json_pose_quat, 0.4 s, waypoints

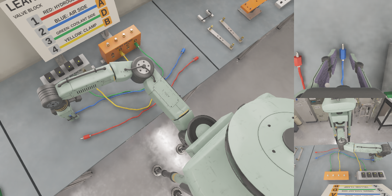R 679 366 24, 0 0 -100, 99 -16 0, 38. Base. Camera 313 264 902, 22 -26 -94, -63 -78 7
{"arm": {"position": [0.679, 0.366, 0.024], "rotation": [0.002, -0.761, -0.648, 0.000], "gripper": 0.038}, "base": [0.000, 0.000, 0.000]}

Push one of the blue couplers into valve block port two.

{"arm": {"position": [0.680, 0.366, 0.019], "gripper": 0.000}}
